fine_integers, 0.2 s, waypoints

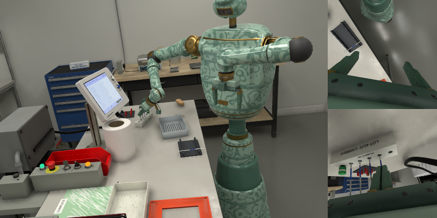R 286 -521 78, 16 -69 -71, 97 24 0, 2. L 321 134 273, 0 0 -100, 0 100 0, 110. Base. Camera 1387 790 769, -66 -66 -37, -67 73 -11
28584,-52061,7843,15118,19287,-6336,202,32118,13404,27272,31,-31398,30,11000,0,0,0

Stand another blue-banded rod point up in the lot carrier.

28590,-52077,7780,15127,19289,-6310,1602,32134,13397,27237,32,-31400,30,11000,-58,21,-1
